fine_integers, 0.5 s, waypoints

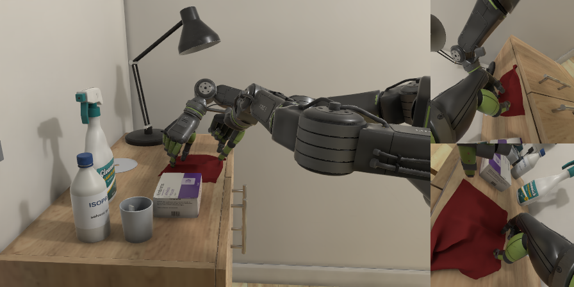R 662 -325 15, 23 -10 -97, 41 91 1, 25, tips 14 18 124, 15 74 125, 7 43 74, -10 40 65, -21 39 60. L 530 -237 76, 43 -9 -90, -17 97 -17, 12, tips 15 -28 124, 15 -66 125, 6 -43 74, -10 -41 66, -21 -39 60. Camera 484 678 405, 6 -95 -32, -100 -7 0
66196,-32517,1476,6021,28289,-663,2541,1352,1811,12437,1473,7370,12542,659,4334,7406,-984,3966,6510,-2130,3899,5979,53046,-23657,7606,-2823,26902,-1859,1180,1503,-2766,12431,1491,-6572,12530,643,-4321,7401,-980,-4055,6583,-2125,-3923,5958

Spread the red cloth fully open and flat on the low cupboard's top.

66122,-32592,813,6012,28353,-742,1871,1518,2601,12344,1560,6772,12485,657,4379,7262,-982,4049,6428,-2125,3903,5798,53109,-23658,7561,-2825,26904,-1854,1199,1511,-2777,12432,1476,-6567,12529,629,-4329,7396,-993,-4056,6529,-2069,-3943,5959
